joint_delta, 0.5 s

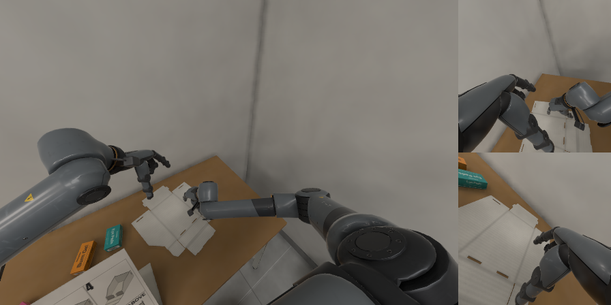R joints 35 38 -67 95 18 -48 53, 571 -47 88, 2 1 -100, 92 40 2, 71, tips 17 -13 122, 29 105 124, 6 44 75, -13 40 67. L joints 47 56 -38 133 59 -78 54, 501 39 399, -9 -18 -98, -91 42 0, 71, tips 17 13 122, 29 -105 124, 6 -44 75, -13 -40 67. Torso joints 844. Base. Camera 128 -35 759, 70 -31 -64, -41 -91 0

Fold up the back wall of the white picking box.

R539353466299494579467500t500500500i500500500m500500499r500500500 L501499499500499500501501t500500500i500500500m500500500r500500500 B500500500
